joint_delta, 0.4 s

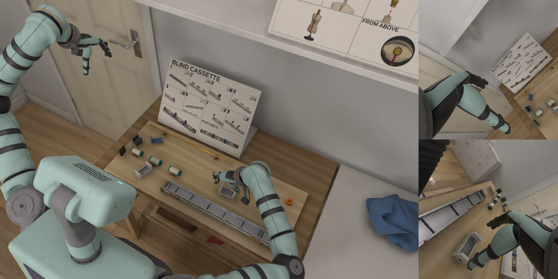R joints 60 53 -43 96 116 -78 -28, 526 -126 92, 15 4 -99, -3 100 4, 78, tips 13 -7 104, 17 82 106, 4 85 105. L joints 127 84 -66 88 139 -123 77, 484 310 505, 0 0 -100, -100 0 0, 81, tips 13 10 103, 18 -89 104, 3 -90 105. Torso joints 205. Base. Camera -36 -375 1128, 54 31 -78, 50 -87 0

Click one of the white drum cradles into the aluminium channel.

R542477462428573437534500t500500500i500504499m500500500 L501501500501501499501500 B500500500
